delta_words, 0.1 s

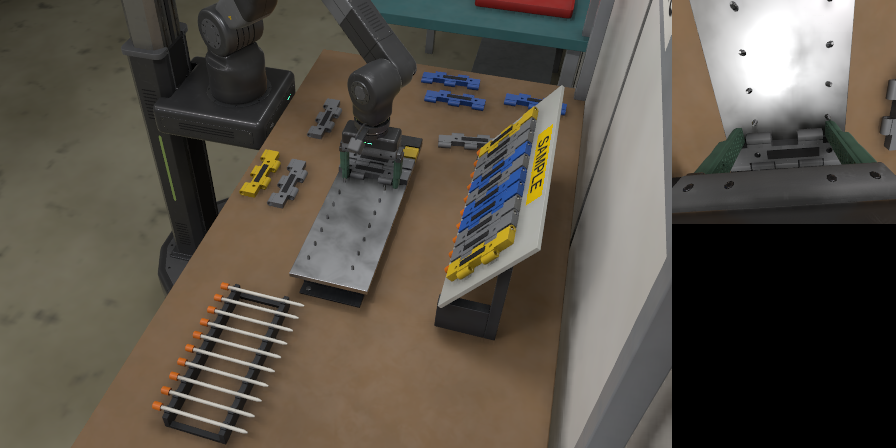R 61 933 1080, 1 100 0, -95 1 30, 97. Base. Camera 1009, -1 70 71, 100 1 0

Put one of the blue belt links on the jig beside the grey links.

R up 16 away 1 tipaway 0 B500500500
